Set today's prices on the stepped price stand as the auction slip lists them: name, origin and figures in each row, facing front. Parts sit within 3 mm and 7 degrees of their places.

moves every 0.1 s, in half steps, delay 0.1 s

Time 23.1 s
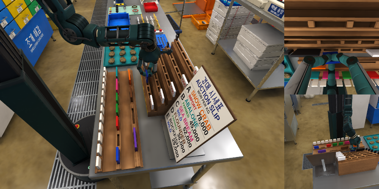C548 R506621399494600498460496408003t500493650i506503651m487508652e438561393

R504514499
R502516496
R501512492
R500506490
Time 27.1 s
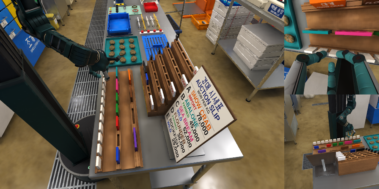C548 R448627404497597525460522411029t500477653i519511653m480511653e391562412

R500516500
R498530501500502500500
R498538501
R497536502t500504500i497498500m503498500
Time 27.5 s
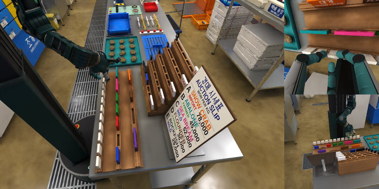C548 R448631404497597526459522411029t500477653i519511653m480511653e392562412

R498522501t500506500i495497500m505497500
R500508500t500506500
R502502499t500506500i495497500m505497500
Rt500506500i495497500m505497500
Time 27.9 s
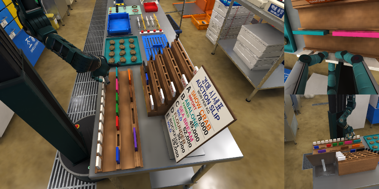C548 R448635404498597525459522412019t500483653i515509653m484509653e392563411

Rt500506500i495497500m505497500
Rt500506499i495497499m501499499
Rt500507499i494497499
Rt500501499i494497499
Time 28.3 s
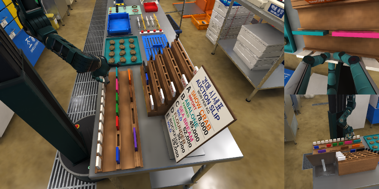C548 R448635404498597525459522411010t500489653i511506653m486508654e392563411

Ri495497500
Rt500504498i496498497m506496497
Rt500512495i487493491m515491492
R500498500t500519490i479488484m523486485
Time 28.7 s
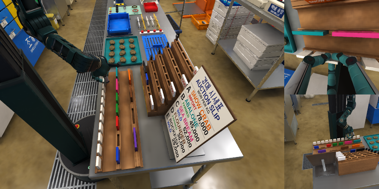C548 R448635404498597525459522411007t500491652i507504653m485509653e392563411

R500488500t500519489i477487483m526485483
R498480501i478487483
R498484501
hold
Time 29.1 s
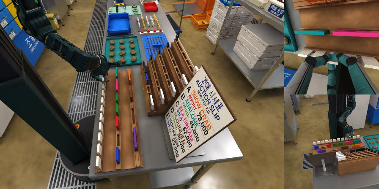C548 R448633404498597525459522411003t500494651i506503652m486508653e392562412

hold
hold
R501480502
R504458499
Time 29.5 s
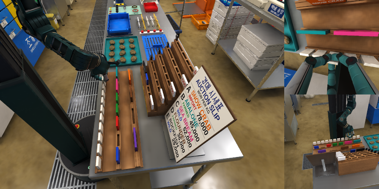C548 R448631404498597525459522412003t500494651i506503652m486508653e391562412

R517436493498500501500
R534426485494500502500
R561442478492500503500
R583468472491500501500
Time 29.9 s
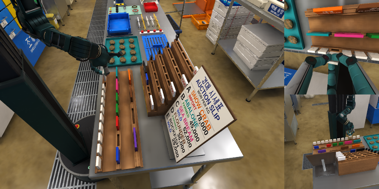C548 R455618401497598522459519411003t500494651i506503651m486508653e394563408

R598490465491500501500
R602502463491500501500
R603506465490500503500
R603506465488500501500
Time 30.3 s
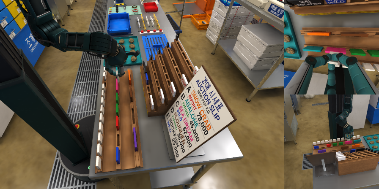C548 R476617394494599515459511410003t500494651i506503651m486508653e412565397

R605506463488500501500
R603508462490500500500
R599512473493500500500
R591516486494500499500
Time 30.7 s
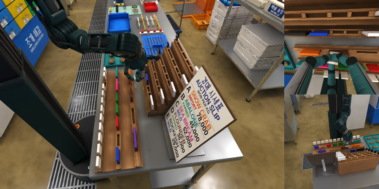C548 R497619386493599508459505409003t500494651i506503651m486508653e432562389

R570518498
R547516503
R521508505499500498500
R507502502
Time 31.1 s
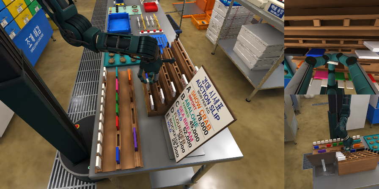C548 R508623386493600507459503409003t500494651i506503651m486508653e442559387

hold
hold
R500510503499500498500
R499518506
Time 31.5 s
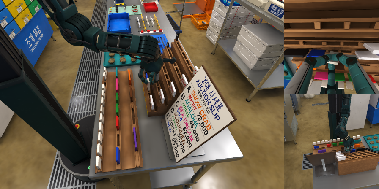C548 R508623387494600506459503409003t500494651i506503651m486508653e442559387

R497514510
R497504510502498499500
R500504503510498500500
R500508493518500501500
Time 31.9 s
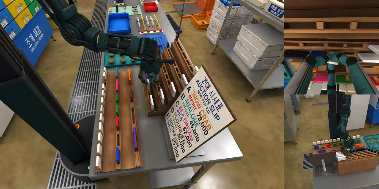C548 R508625388494599508460505409003t500494651i506503651m486508653e442559387

R502514486525500504500
R503516483527500503500
R503510488518500501500
hold
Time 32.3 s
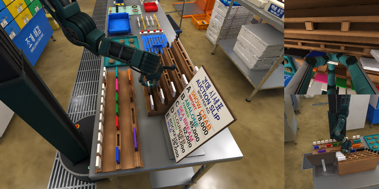C548 R508628386492597525459519411003t500494651i506503651m486508653e448555381

hold
hold
Rt500515491i481489486m523487485
Rt500504496i492496493m513492492
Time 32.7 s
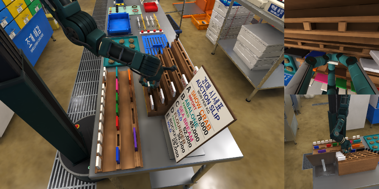C548 R508628386492597525459520411003t500494651i506503651m486508653e448555381

Rt500492500i506503499m502499498
Rt500488501i510506501m497502500
Rt500487502i512507502
Ri510506502
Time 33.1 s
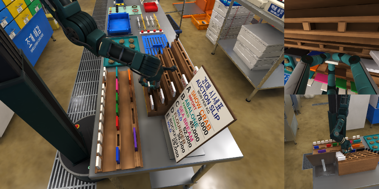C548 R508628386492597525459520411016t500483652i511506650m484509652e448555381

Rt500497500i510506503
Rt500501500i510506503
R503490500i510506504
R501472502
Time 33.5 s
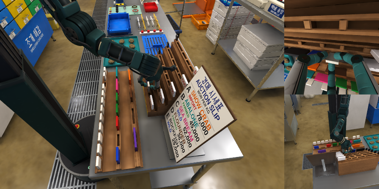C548 R508627386492597525459519411021t500481652i516509651m483510653e448555381

R498454497i508505503
R492446489497500500500i502501501
R476458468494500499500t500496500i499499499m497502500
R461480439492500499500i497498499
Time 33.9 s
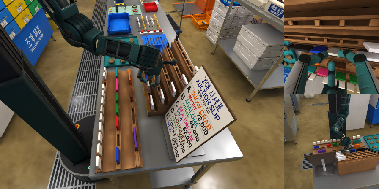C548 R506618383493597522459518410027t500480652i522513654m483510653e443557382

R450498418490500500500
R449506406489500498500
R448510402486500498500
R449510399483500497500
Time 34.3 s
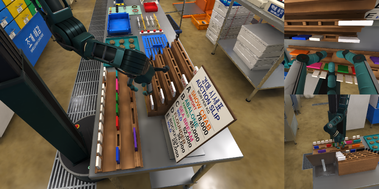C548 R495618364495599515459511409029t500477652i520511653m480511653e438559378

R450508400480500497500
R448506402480500497500
R444506402480498497500
R444506402482500496500
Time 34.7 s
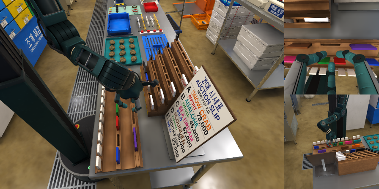C548 R484620343498600502460501408029t500477652i520511653m480511653e433559374

R445508401483500497500
R447506400482500499500
R449504399482500499500
R448504402483500497500
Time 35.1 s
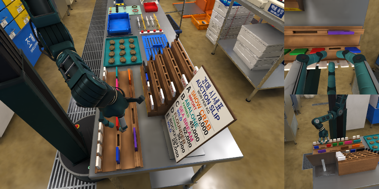C548 R473621322500599490460491409029t500477652i520511653m480511653e430557367

R447506403486500498500
R446508406486500498500
R456514419489500498500
R470526445493500500500
